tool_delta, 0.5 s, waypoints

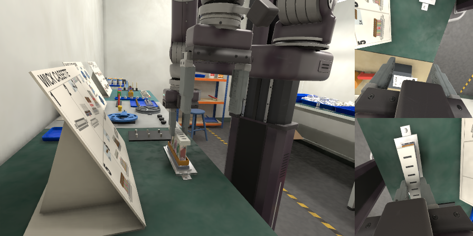R 15 190 601, 0 100 0, -97 0 -24, 28. L 62 64 356, 0 100 0, 97 0 24, 80. Base. Camera 284, 2 24 97, 100 -6 0

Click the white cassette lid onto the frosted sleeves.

R501500510500500501472 L500500500500499500500 B500500500
